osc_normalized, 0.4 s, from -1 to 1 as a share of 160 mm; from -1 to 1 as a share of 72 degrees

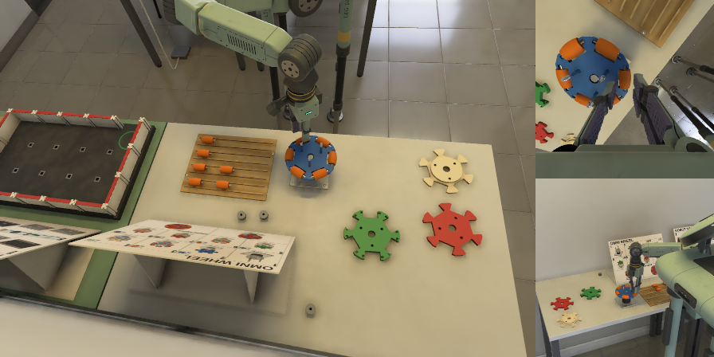R 632 55 120, 0 0 -100, -86 -51 0, 27. Base. Camera 1153 135 838, -45 -18 -88, -17 98 -12

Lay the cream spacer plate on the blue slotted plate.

[0.014, 0.499, 0.132, 0.001, -0.003, 0.031, 0.54, 0.000, 0.000, 0.000]
